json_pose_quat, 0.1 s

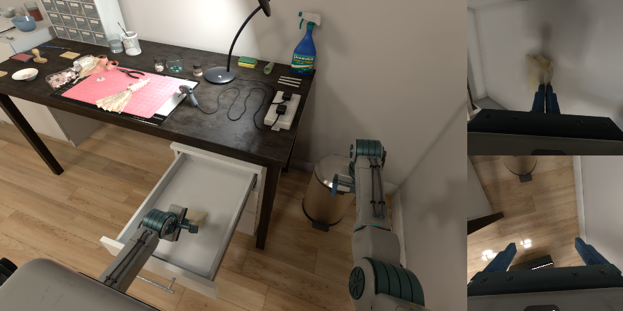R 713 -168 670, -1 -16 -99, -14 -98 16, 110. L 497 363 537, 53 1 -85, -85 -3 -53, 2. Head 21 46. Camera 129 30 1371, 65 25 -72, 36 -93 0
{"right": {"position": [0.713, -0.168, 0.670], "rotation": [0.080, 0.994, -0.070, 0.000], "gripper": 0.110}, "left": {"position": [0.497, 0.363, 0.537], "rotation": [0.195, -0.690, 0.670, -0.191], "gripper": 0.002}, "head": [0.367, 0.804]}

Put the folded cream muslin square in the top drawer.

{"left": {"position": [0.482, 0.363, 0.524], "rotation": [0.218, -0.684, 0.664, -0.211]}}
